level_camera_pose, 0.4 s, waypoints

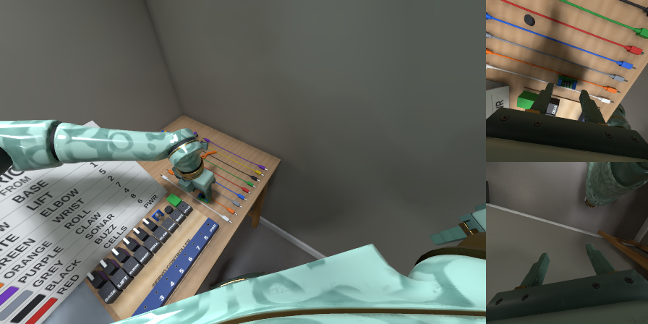R 479 392 87, 0 100 0, -100 0 6, 71. L -138 478 254, 0 100 0, 88 0 -47, 51. Base. Camera 537, 0 78 62, 100 0 0
R620598272500600500400500506071 L466620314500600500588500453051 B500500500

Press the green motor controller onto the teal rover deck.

L465622314500600500588500453051
